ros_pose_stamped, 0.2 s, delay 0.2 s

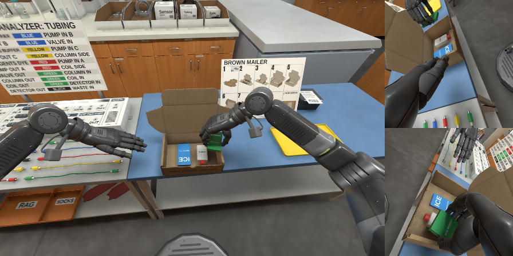R 434 -106 927, -1 0 -100, 16 99 0, 44, tips 15 17 124, 22 77 126, 3 76 125, -12 74 122, -27 73 109. L 392 253 923, -3 9 -100, -27 96 9, 30, tips 55 -104 74, 26 -144 97, 4 -153 102, -18 -145 97, -39 -120 88. Base. Head -3 46. Camera 87 -3 1397, 67 -3 -74, -5 -100 0
right_pose: {position: {x: 0.4341, y: -0.1056, z: 0.9274}, orientation: {x: -0.080, y: -0.997, z: 0.000, w: 0.003}}
right_gripper: {position: 0.0445}
right_thumb: {thumb_x: 0.0147, thumb_y: 0.0170, thumb_z: 0.1241}
right_index: {index_x: 0.0219, index_y: 0.0769, index_z: 0.1256}
right_middle: {middle_x: 0.0034, middle_y: 0.0760, middle_z: 0.1251}
right_ring: {ring_x: -0.0125, ring_y: 0.0745, ring_z: 0.1216}
right_little: {little_x: -0.0272, little_y: 0.0727, little_z: 0.1092}
left_pose: {position: {x: 0.3924, y: 0.2530, z: 0.9229}, orientation: {x: 0.136, y: -0.990, z: -0.045, w: 0.007}}
left_gripper: {position: 0.0298}
left_thumb: {thumb_x: 0.0552, thumb_y: -0.1037, thumb_z: 0.0740}
left_index: {index_x: 0.0265, index_y: -0.1437, index_z: 0.0966}
left_middle: {middle_x: 0.0044, middle_y: -0.1532, middle_z: 0.1021}
left_ring: {ring_x: -0.0181, ring_y: -0.1450, ring_z: 0.0974}
left_little: {little_x: -0.0393, little_y: -0.1204, little_z: 0.0885}
base: {forward: 0.0000, left: 0.0000, turn_left: 0.000}
head: {pan: -0.050, tilt: 0.801}

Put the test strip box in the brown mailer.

right_pose: {position: {x: 0.4352, y: -0.0219, z: 0.9233}, orientation: {x: 0.023, y: -1.000, z: 0.000, w: 0.001}}
right_gripper: {position: 0.0295}
right_thumb: {thumb_x: 0.0168, thumb_y: 0.0350, thumb_z: 0.1211}
right_index: {index_x: 0.0216, index_y: 0.0670, index_z: 0.1243}
right_middle: {middle_x: 0.0035, middle_y: 0.0712, middle_z: 0.1242}
right_ring: {ring_x: -0.0123, ring_y: 0.0710, ring_z: 0.1209}
right_little: {little_x: -0.0272, little_y: 0.0725, little_z: 0.1092}
left_gripper: {position: 0.0291}
left_thumb: {thumb_x: 0.0553, thumb_y: -0.1041, thumb_z: 0.0747}
left_index: {index_x: 0.0265, index_y: -0.1440, index_z: 0.0964}
left_middle: {middle_x: 0.0040, middle_y: -0.1527, middle_z: 0.1024}
left_ring: {ring_x: -0.0181, ring_y: -0.1453, ring_z: 0.0971}
left_little: {little_x: -0.0394, little_y: -0.1229, little_z: 0.0849}
head: {pan: -0.052, tilt: 0.800}
